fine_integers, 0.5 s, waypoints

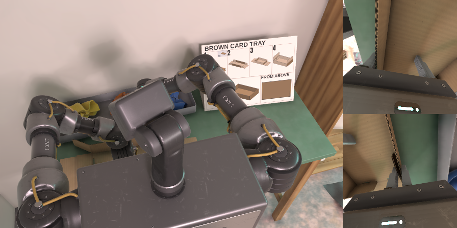R 522 -37 47, -1 0 -100, 100 -7 -1, 11. L 380 65 16, -1 -11 -99, 100 -4 0, 85. Base. Camera -244 54 1203, 59 -14 -79, -25 -97 -2
52215,-3673,4680,-22907,-21431,155,1096,37979,6529,1552,22103,21256,-1192,8497,0,0,0

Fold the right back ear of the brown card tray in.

51744,-4966,4598,-23074,-21298,-22,5171,37846,6797,396,22246,21542,-1642,8427,1,0,-4
